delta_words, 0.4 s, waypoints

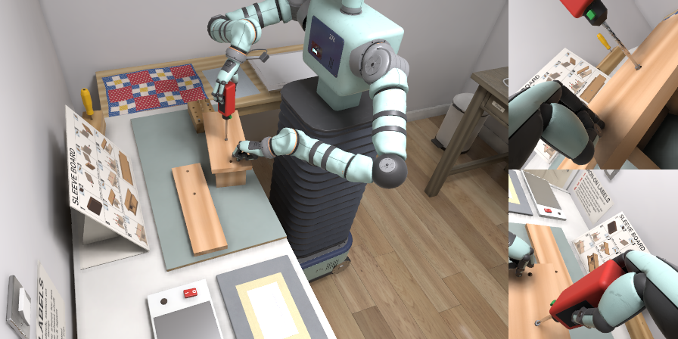R -50 714 1033, 1 100 -6, -65 -4 -76, 35, tips 11 15 104, 15 62 105, 2 63 105. L -4 879 930, -35 93 15, 92 37 -13, 0, tips 18 -37 68, 14 -43 105, 5 -36 62. Base. Camera 1867, 3 70 71, 100 -5 0

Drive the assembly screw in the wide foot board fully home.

R left 2 down 3 near 1 tipaway 0 close 15t508549473i502469488m502480493 L left 1 down 14 tipright 1t500499500i499497500m500500500 B500500500
